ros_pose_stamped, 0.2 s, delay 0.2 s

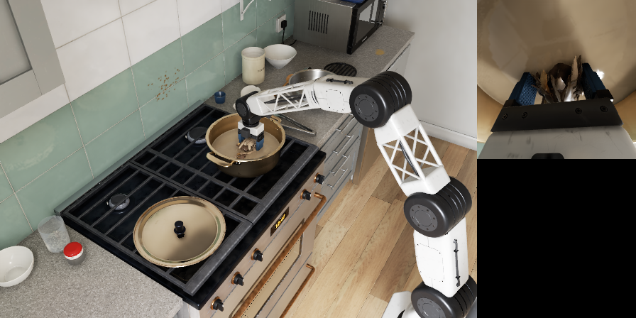R 902 -241 87, 0 1 -100, -100 3 0, 76. Camera 65 1016 1285, 44 -62 -65, -82 -57 -2
pose: {position: {x: 0.9022, y: -0.2408, z: 0.0865}, orientation: {x: -0.698, y: 0.716, z: 0.003, w: 0.001}}
gripper: {position: 0.0763}

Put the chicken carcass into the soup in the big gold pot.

pose: {position: {x: 0.9023, y: -0.2408, z: 0.0761}, orientation: {x: -0.698, y: 0.716, z: 0.003, w: 0.002}}
gripper: {position: 0.0668}
